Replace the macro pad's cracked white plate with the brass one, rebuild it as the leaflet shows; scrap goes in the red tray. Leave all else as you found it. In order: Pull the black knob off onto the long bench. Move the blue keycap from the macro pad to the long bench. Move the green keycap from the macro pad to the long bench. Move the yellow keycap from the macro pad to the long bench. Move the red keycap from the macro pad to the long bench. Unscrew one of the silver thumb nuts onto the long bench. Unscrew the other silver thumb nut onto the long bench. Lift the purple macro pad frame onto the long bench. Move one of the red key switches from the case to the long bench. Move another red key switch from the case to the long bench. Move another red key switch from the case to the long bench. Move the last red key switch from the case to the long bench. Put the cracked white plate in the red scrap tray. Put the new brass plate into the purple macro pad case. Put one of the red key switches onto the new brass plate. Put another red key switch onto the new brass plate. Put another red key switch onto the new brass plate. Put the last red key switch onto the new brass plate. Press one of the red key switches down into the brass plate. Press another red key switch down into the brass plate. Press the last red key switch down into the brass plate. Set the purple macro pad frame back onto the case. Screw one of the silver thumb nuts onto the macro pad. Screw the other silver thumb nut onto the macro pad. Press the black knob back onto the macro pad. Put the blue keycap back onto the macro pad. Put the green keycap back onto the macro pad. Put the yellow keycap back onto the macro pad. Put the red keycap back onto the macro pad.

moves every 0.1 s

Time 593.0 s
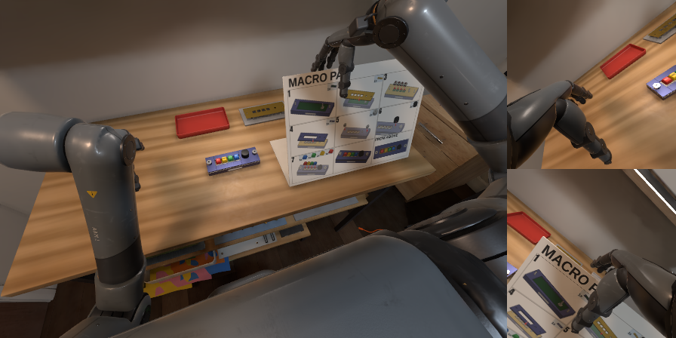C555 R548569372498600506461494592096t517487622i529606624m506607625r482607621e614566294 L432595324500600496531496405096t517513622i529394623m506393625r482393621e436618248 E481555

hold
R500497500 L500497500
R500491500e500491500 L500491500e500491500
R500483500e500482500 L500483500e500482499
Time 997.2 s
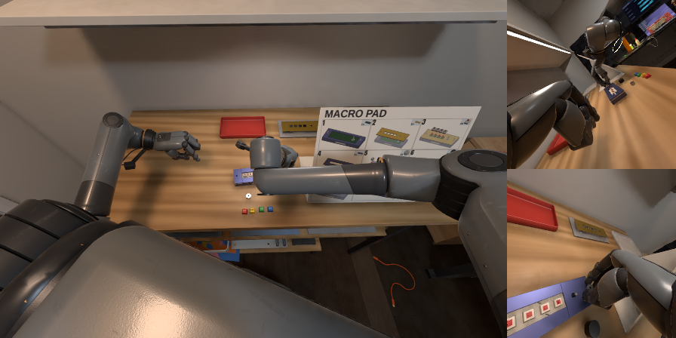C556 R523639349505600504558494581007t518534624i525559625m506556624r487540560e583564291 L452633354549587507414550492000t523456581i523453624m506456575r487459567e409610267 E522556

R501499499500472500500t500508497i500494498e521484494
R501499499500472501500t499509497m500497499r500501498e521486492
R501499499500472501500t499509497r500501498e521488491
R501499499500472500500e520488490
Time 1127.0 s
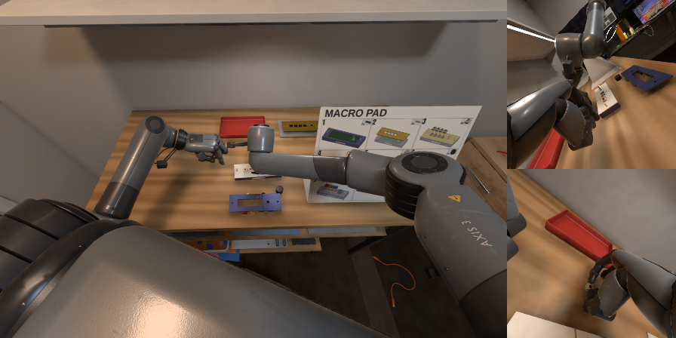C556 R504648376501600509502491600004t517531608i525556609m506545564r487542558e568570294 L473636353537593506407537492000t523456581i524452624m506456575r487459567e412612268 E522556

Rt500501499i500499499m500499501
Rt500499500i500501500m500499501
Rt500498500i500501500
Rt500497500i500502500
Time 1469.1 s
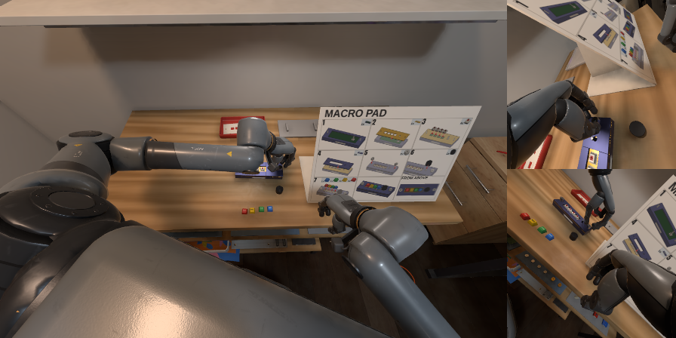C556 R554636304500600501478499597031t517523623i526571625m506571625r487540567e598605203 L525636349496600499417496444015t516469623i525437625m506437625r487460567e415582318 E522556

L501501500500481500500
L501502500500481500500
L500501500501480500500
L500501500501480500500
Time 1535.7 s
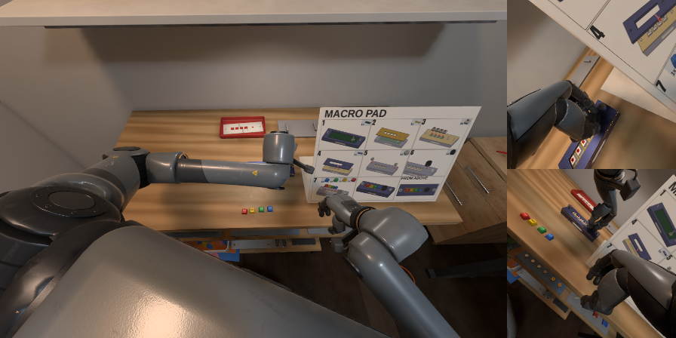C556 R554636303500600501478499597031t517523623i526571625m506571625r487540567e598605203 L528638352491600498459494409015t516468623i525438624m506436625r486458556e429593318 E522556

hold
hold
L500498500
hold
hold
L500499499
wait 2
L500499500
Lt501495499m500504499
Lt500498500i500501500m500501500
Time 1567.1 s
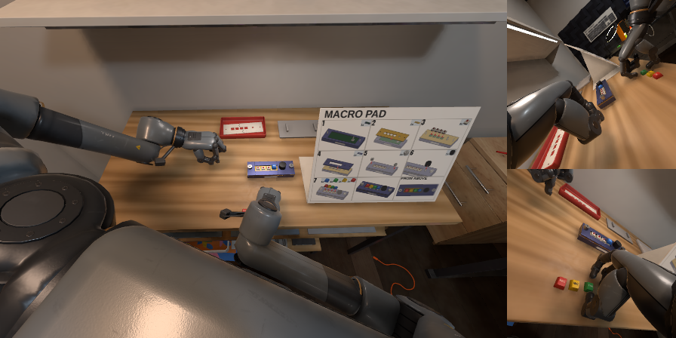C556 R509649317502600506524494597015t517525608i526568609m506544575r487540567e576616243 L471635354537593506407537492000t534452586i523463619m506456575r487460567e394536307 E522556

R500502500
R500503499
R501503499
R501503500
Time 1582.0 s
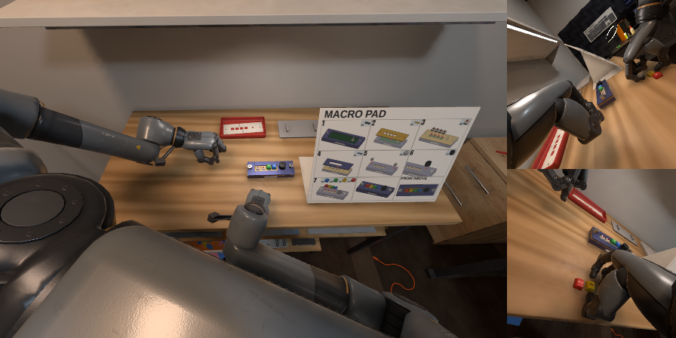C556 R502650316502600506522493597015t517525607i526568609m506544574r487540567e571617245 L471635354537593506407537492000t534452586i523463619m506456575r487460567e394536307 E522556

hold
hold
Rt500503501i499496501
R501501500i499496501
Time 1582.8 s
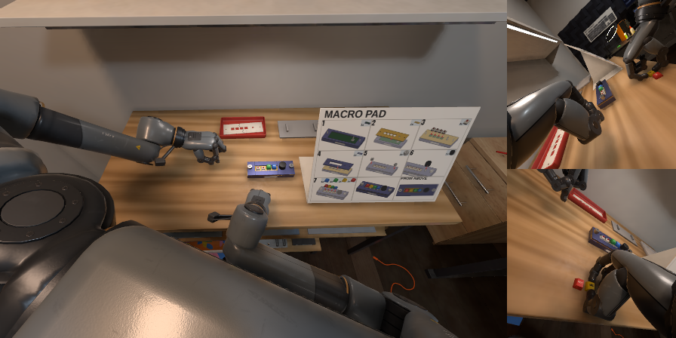C556 R502650316502600506522494597005t517530608i525559609m506544574r487540567e571617245 L471635354537593506407537492000t534452586i523463619m506456575r487460567e394536307 E522556

Rt501502499i500498498m500500499r500500499
Rt501503498i500497497m500500497r500500497
Rt501504498i500496498
Rm500500497r500500497
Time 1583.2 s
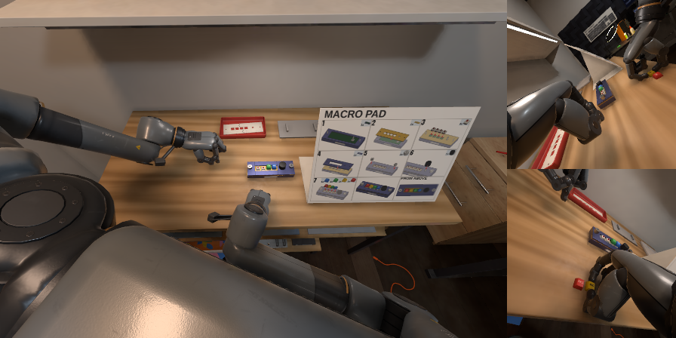C556 R502650316502600506522494597005t517530607i525559609m506544572r487540564e571617245 L471635354537593506407537492000t534452586i523463619m506456575r487460567e394536307 E522556

Rt500504499m500500497r500500497
Rm500500497r500500497
R500499500t500505499i499495498m500500497r500500497
R501498500m500500497r500500497
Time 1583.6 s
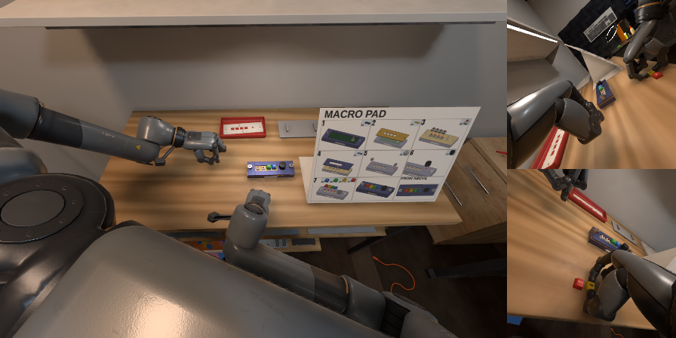C556 R502650316502600506522494597005t517530608i525558609m506544568r487540560e571617245 L471635354537593506407537492000t534452586i523463619m506456575r487460567e394536307 E522556

R501496500t501506498i500494497m500500497
R501494500m500500497r500501498
R500495500
Rm500501498r500501498
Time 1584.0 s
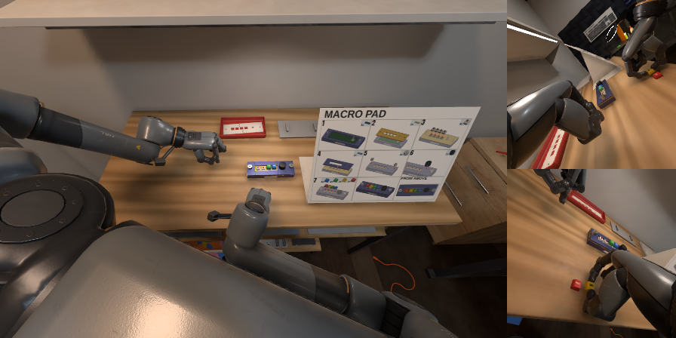C556 R502648316502600506522494597005t517530608i525558609m506544565r487541558e571617245 L471635354537593506407537492000t534452586i523463619m506456575r487460567e394536307 E522556

R500499500
hold
Rm500500499r500501499
R500498500
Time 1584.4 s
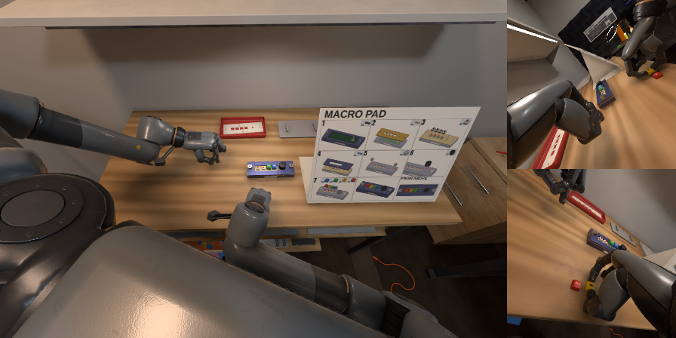C556 R502648316502600506522494597005t517530608i525558609m506545564r487542557e571617245 L471635354537593506407537492000t534452586i523463619m506456575r487460567e394536307 E522556

R500494502
R499489504
R499484505
R499482508
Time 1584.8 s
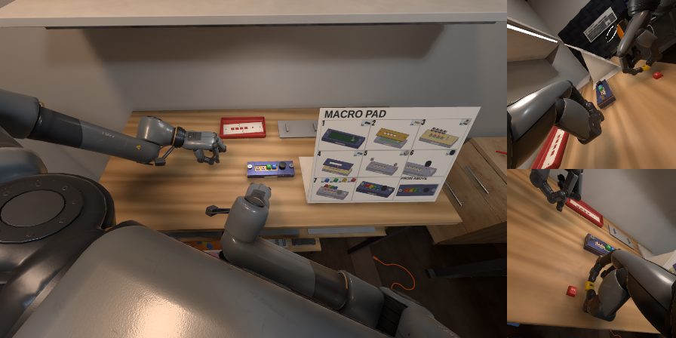C556 R502643317502600506522494597005t517530608i525558609m506545563r486543556e569617247 L471635354537593506407537492000t534452586i523463619m506456575r487460567e394536307 E522556

R501485512
R503490516
R505495519
R506498520500499500500
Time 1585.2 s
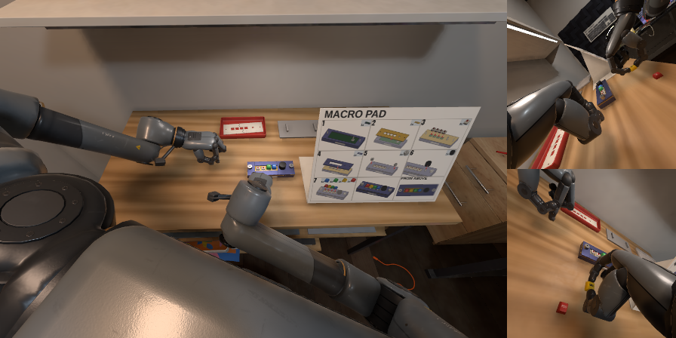C556 R503639325502600506522494597005t517530608i525558609m506545563r486543556e568616251 L471635354537593506407537492000t534452586i523463619m506456575r487460567e394536307 E522556

R508499521e504494511
R508499521e505494511
R507499520501499500500
R506499519
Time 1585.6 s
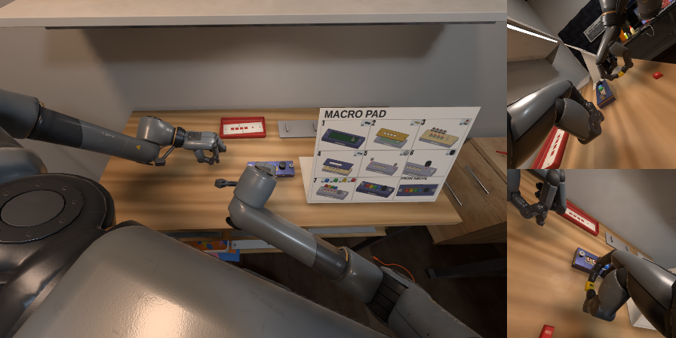C556 R506639333502600506521494598005t517530608i525558609m506545563r486543556e569613255 L471635354537593506407537492000t534452586i523463619m506456575r487460567e394536307 E522556

R506499519500499500500
R507499520
R507499520500499500500
R507498520
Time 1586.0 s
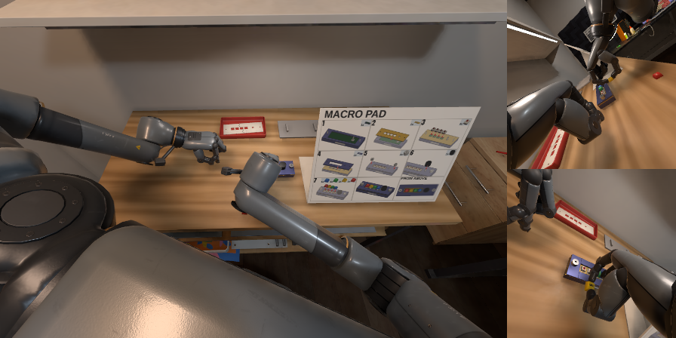C556 R509638342502600506520494598005t517530608i525558609m506545563r486543556e569611259 L471635354537593506407537492000t534452586i523463619m506456575r487460567e394536307 E522556

R507498520
R506499520501499500500
R506501520
R504504518
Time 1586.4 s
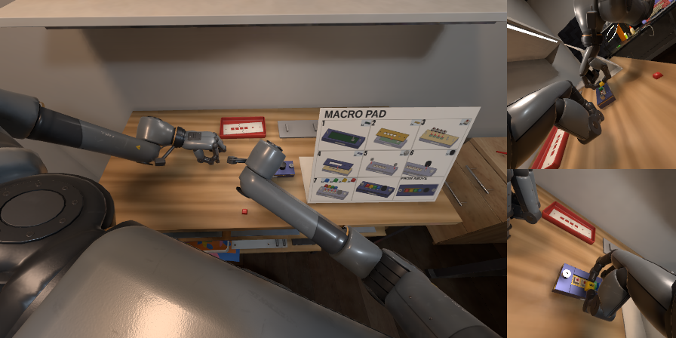C556 R512638351502600506519494598005t517530608i525558609m506545563r486543556e568609263 L471635354537593506407537492000t534452586i523463619m506456575r487460567e394536307 E522556

R501507514
R500508508500500500500e500497505
R499507503
R499504501
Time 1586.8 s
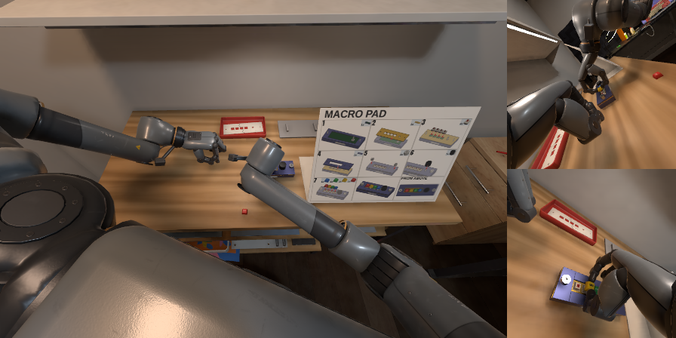C556 R511641354502600506519494598005t517530608i525558609m506545563r486543556e568608265 L471635354537593506407537492000t534452586i523463619m506456575r487460567e394536307 E522556

R500502500
hold
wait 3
R500500500500499500500
R500500500500498499500
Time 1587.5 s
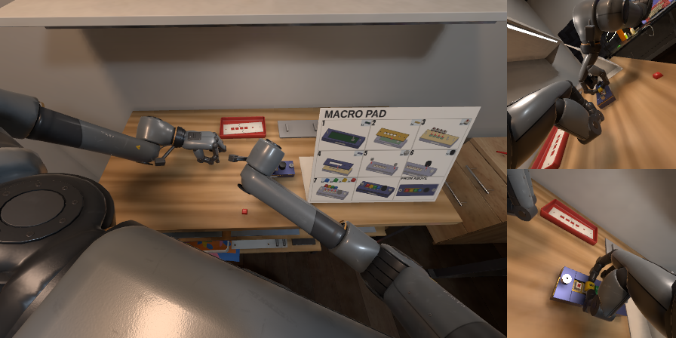C556 R511642354502600506518494598005t517530608i525558609m506545563r486543556e568608265 L471635354537593506407537492000t534452586i523463619m506456575r487460567e394536307 E522556

R500500500500498499500
hold
R501501500500499500500
hold
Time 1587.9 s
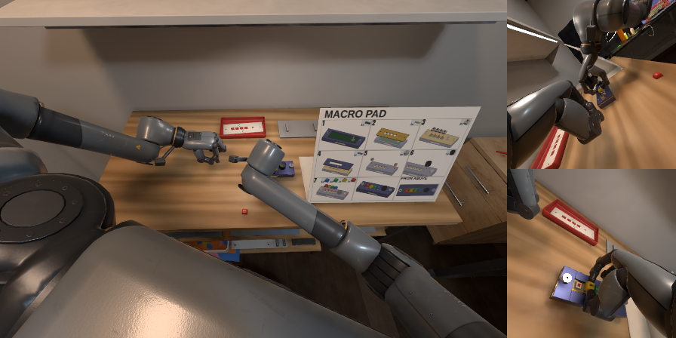C556 R511642354503600506515494599005t517530608i525558609m506545563r486543556e568607265 L471635354537593506407537492000t534452586i523463619m506456575r487460567e394536307 E522556

hold
R500501499
R500502500
hold
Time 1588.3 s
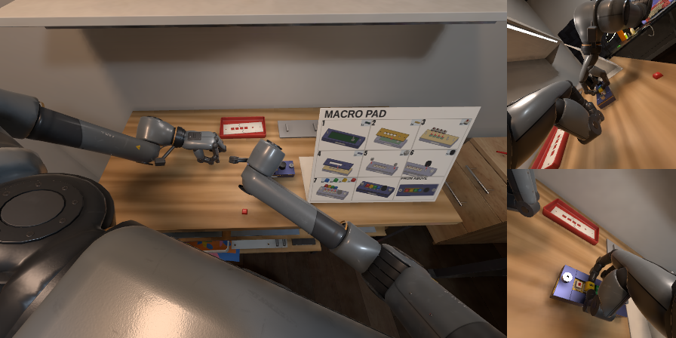C556 R511643354503600506515494599005t517530608i525558609m506545563r486543556e568608265 L471635354537593506407537492000t534452586i523463619m506456575r487460567e394536307 E522556

R500501500
R500501500
R500501500
R500501500t500506498
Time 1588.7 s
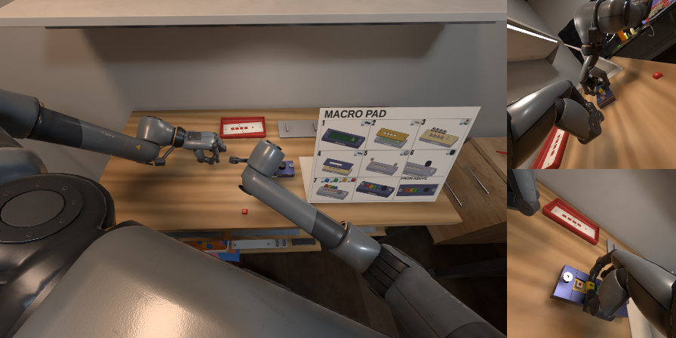C556 R511643354503600506515494599005t517530608i525558609m506545563r486543556e568608265 L471635354537593506407537492000t534452586i523463619m506456575r487460567e394536307 E522556

R500501500
hold
R500501499
hold
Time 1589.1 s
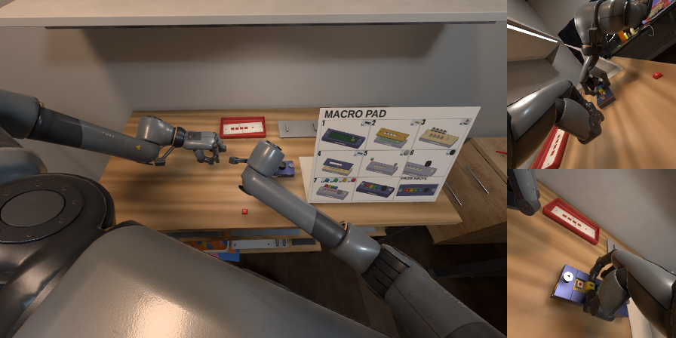C556 R511643354503600506515493599005t517530608i525558609m506545563r486543556e568608265 L471635354537593506407537492000t534452586i523463619m506456575r487460567e394536307 E522556

hold
R500501500
R500502500
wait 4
R500502500
hold
hold
hold
R500501500
R500499500
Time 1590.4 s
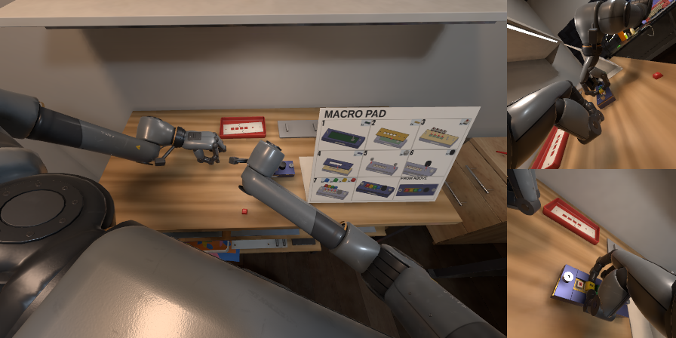C556 R511643354503600506515493599005t517530608i525558609m506545563r486543556e568608265 L471635354537593506407537492000t534452586i523463619m506456575r487460567e394536307 E522556

R500498500
hold
R500497499
hold
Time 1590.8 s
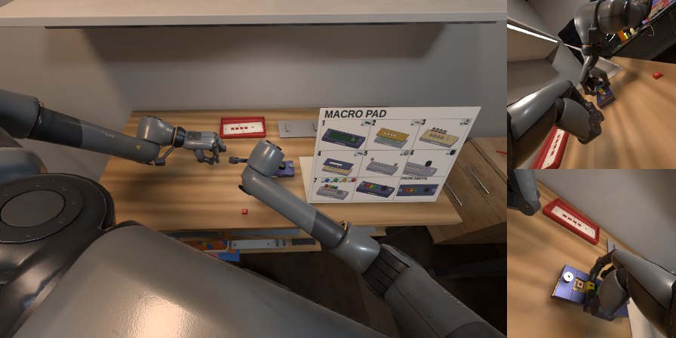C556 R511643354503600506515494599004t517531608i525558609m506545563r486543556e568608265 L471635354537593506407537492000t534452586i523463619m506456575r487460567e394536307 E522556

R501499500
hold
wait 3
Rt500503499i500497499
Rt499500500i500499500
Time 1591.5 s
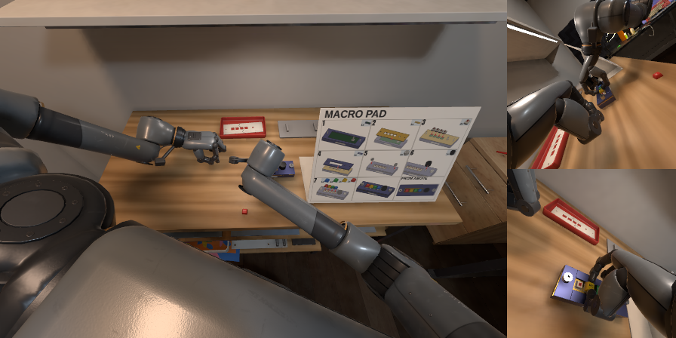C556 R511643354503600506515494599004t516531608i525558609m506545563r486543556e568608265 L471635354537593506407537492000t534452586i523463619m506456575r487460567e394536307 E522556

Rt500499500i500501500
Rt500498500i500502500
Rt500497500i500503500
Rt500497500i500504500
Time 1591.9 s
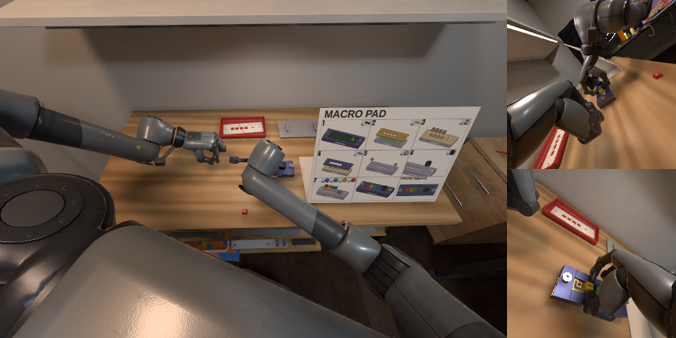C556 R512643354503600506516494599007t516529608i525560609m506545563r486543556e568608265 L471635354537593506407537492000t534452586i523463619m506456575r487460567e394536307 E522556

Rt501495500i501507500m500499504r500499504
Rt501497500m500500506r500499505
Rm500500506r500500506
Ri500502500m500500506r500499506
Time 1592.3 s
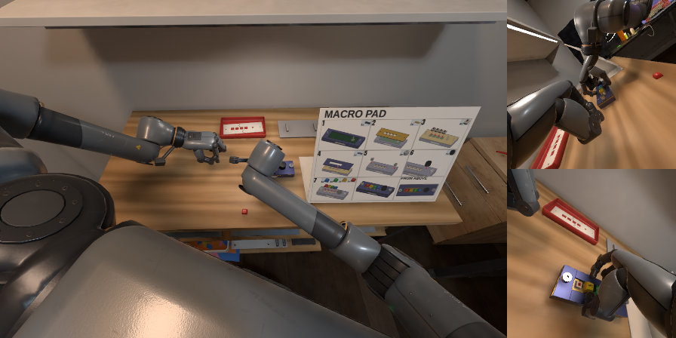C556 R511643354503600506515494599014t517525608i526566609m506544569r487542562e568608265 L471635354537593506407537492000t534452586i523463619m506456575r487460567e394536307 E522556

Rm500500505r500499505
Rm500499505
Rm500500503r500499502
hold
hold
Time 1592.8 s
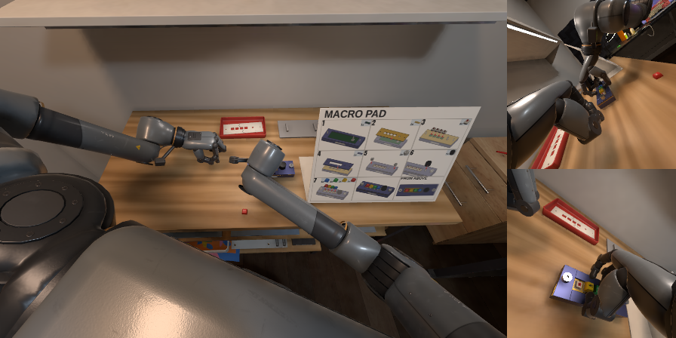C556 R511643354503600506515494599014t517525608i526567609m506544575r487540566e568608265 L471635354537593506407537492000t534452586i523463619m506456575r487460567e394536307 E522556

R500496500
R500491498i500501500
R497489493500501500500
R495490488500502500500
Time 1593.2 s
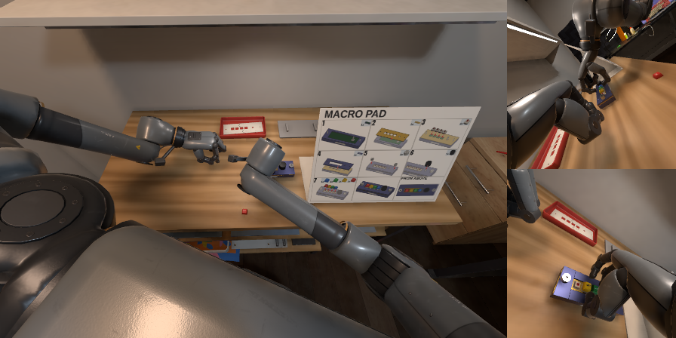C556 R511640353503600506516494598014t517525608i526568609m506544575r487540566e568608265 L471635354537593506407537492000t534452586i523463619m506456575r487460567e394536307 E522556

R492494483500503500500
R491499479500504500500
R490501478500504500500
R490499479500503500500
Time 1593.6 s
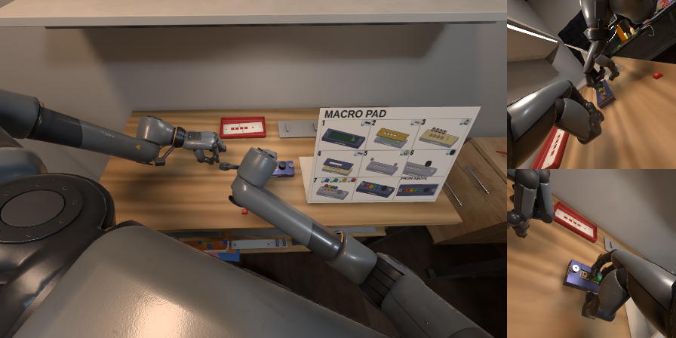C556 R507638344503600506522493597015t517525608i526568609m506544575r487540566e566610262 L471635354537593506407537492000t534452586i523463619m506456575r487460567e394536307 E522556

R490500479500503500500
R490500479500503500500e496504494
R489500479499503500500
R490500479499504500500
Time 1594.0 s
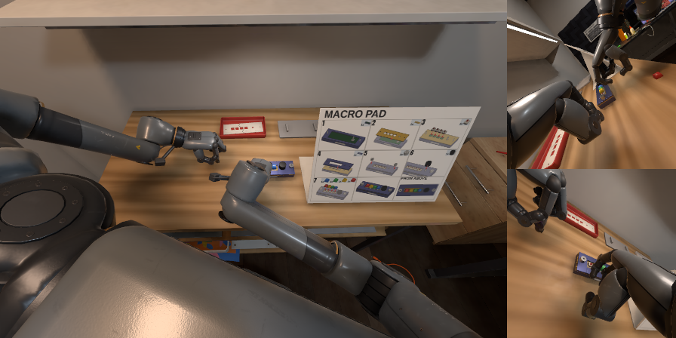C556 R502638335503600506526493596015t517525608i526568609m506544575r487540566e564613258 L471635354537593506407537492000t534452586i523463619m506456575r487460567e394536307 E522556

R490500479500504500500
R490500479500503500500
R490500479500503500500
R490502478500503500500
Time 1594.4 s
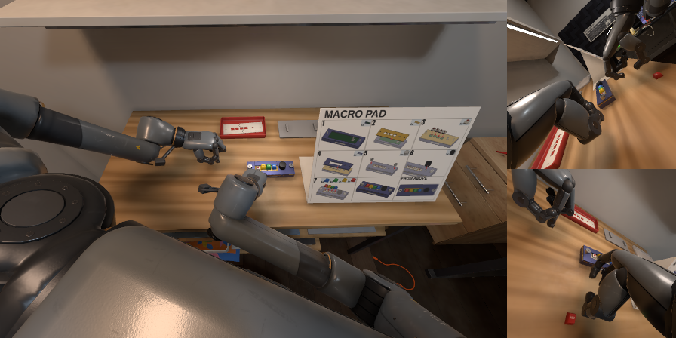C556 R498638325503600506531493595015t517525608i526568609m506544575r487540566e561615254 L471635354537593506407537492000t534452586i523463619m506456575r487460567e394536307 E522556

R491504479500503500500
R493507479499503500500e498504491
R496512481e502503491
R500516485
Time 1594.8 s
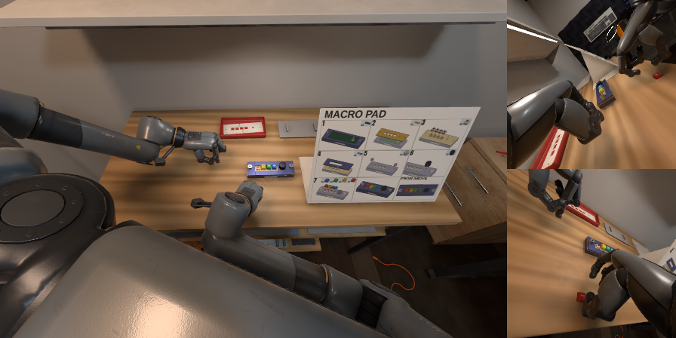C556 R496643317503600506534494594015t517525608i526568609m506544575r487540566e561617250 L471635354537593506407537492000t534452586i523463619m506456575r487460567e394536307 E522556

R501517490
R500515494
R500511497
R500508499
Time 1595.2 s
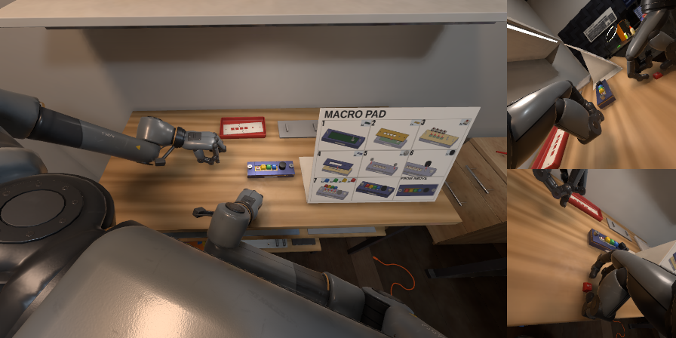C556 R496648315503600506534494594015t517525608i526568609m506544575r487540566e562618247 L471635354537593506407537492000t534452586i523463619m506456575r487460567e394536307 E522556

hold
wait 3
R500500500
R500501500
R500503500
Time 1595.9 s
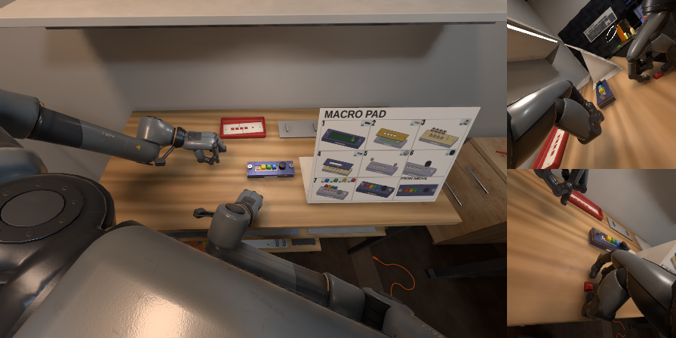C556 R496649315503600505534494594015t517525608i526568609m506544575r487540566e562618247 L471635354537593506407537492000t534452586i523463619m506456575r487460567e394536307 E522556

R500504500
R500503500
R500502500
R500502500t500499500
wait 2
